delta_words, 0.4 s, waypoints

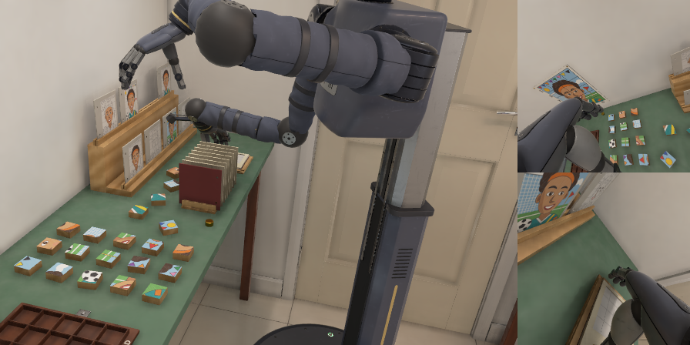R -103 667 1552, 23 97 -2, 21 -3 98, 96, tips 15 -28 114, 21 120 114, 4 119 117, -13 121 113, -28 114 95. L -205 288 1035, 0 100 0, 99 0 15, 96, tips 15 12 123, 21 -106 124, 4 -106 125, -13 -107 122, -28 -104 102. Base. Camera 1470, 3 42 91, 100 -8 0

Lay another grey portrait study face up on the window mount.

R up 12t501501501i500500501m500501499r500501499l500504497 L right 0 B500500500
